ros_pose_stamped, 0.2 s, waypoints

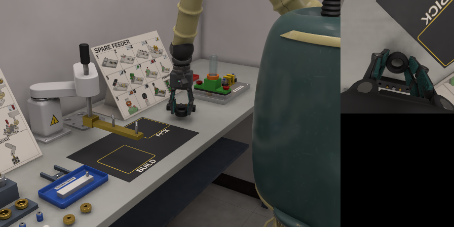R 580 -224 895, 0 0 -100, 93 38 -1, 50. Base. Camera -132 960 1449, 50 -78 -38, -84 -54 0
pose: {position: {x: 0.5800, y: -0.2243, z: 0.8950}, orientation: {x: -0.558, y: -0.830, z: 0.003, w: 0.001}}
gripper: {position: 0.0503}
base: {forward: 0.0000, left: 0.0000, turn_left: 0.000}

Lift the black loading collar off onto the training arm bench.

pose: {position: {x: 0.5808, y: -0.2254, z: 0.8767}, orientation: {x: -0.558, y: -0.830, z: 0.000, w: 0.001}}
gripper: {position: 0.0395}
base: {forward: -0.0001, left: 0.0000, turn_left: 0.000}
